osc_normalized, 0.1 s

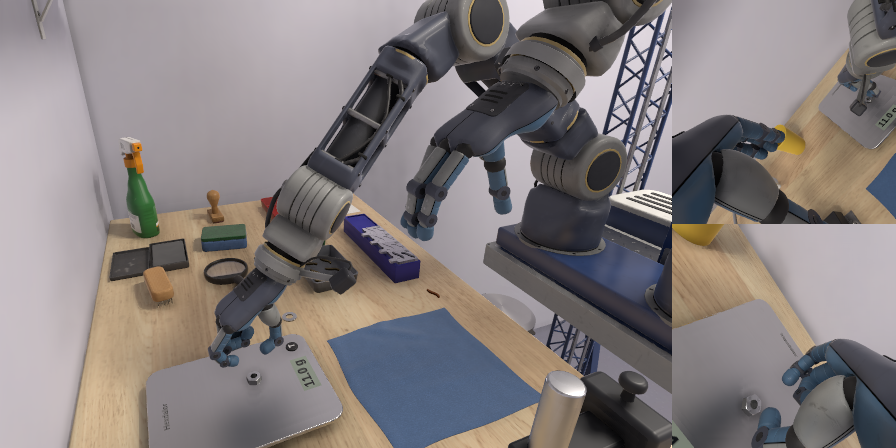R 832 -37 54, 0 0 -100, 99 17 0, 16, tips 14 19 90, 14 60 92, 5 36 62, -8 34 55. L 652 107 286, 0 0 -100, -100 0 0, 81, tips 13 10 103, 18 -89 104, 3 -89 105, -11 -90 102. Camera 892 395 436, -35 -84 -42, -93 38 1

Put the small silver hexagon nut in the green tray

[-0.002, 0.003, -0.036, 0.000, 0.000, 0.000, 0.60, 0.000, 0.000, 0.000, 0.000, 0.000, 0.000, 0.000, 0.000, 0.000, 0.000, 0.000, 0.000, 0.000, 0.000, 0.000, 0.000, 0.000, 0.000, -1.00, 0.000, 0.000, 0.000, 0.000, 0.000, 0.000, 0.000, 0.000, 0.000, 0.000, 0.000, 0.000]
